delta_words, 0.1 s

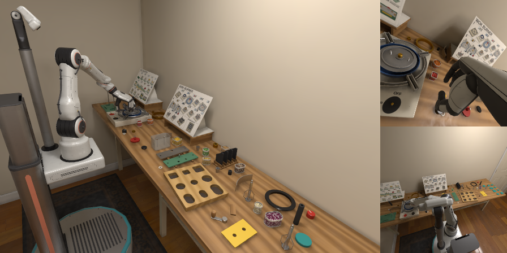R -471 610 1562, 1 100 1, 95 -1 32, 17, tips 24 40 155, 24 94 157, 9 61 105, -14 57 94, -30 55 85. Base. Camera 748, 2 41 91, 100 -5 0

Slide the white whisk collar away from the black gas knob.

R right 2 down 4 near 54 tipnear 1 cw 4t500500500i500500500m500500500r500500500l500500500
